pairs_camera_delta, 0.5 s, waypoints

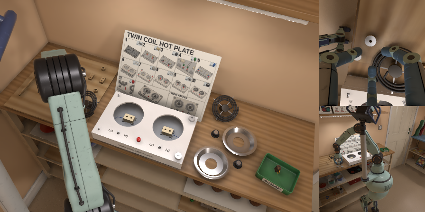R -368 23 1167, -5 59 80, 56 -65 51, 43, tips 0 -30 146, 26 14 147, -26 15 147. Base. Camera 1030, 5 -60 -80

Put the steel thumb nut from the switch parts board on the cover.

position x=-25 y=+23 z=+30 rotation rx=+0.0 ry=+0.0 rz=+0.2 grip=-1 thumb thumb_x=+0 thumb_y=+0 thumb_z=+0 index index_x=+0 index_y=+0 index_z=+0 middle middle_x=+0 middle_y=+1 middle_z=+0 | base forward=+0 left=+0 turn_left=+0.0
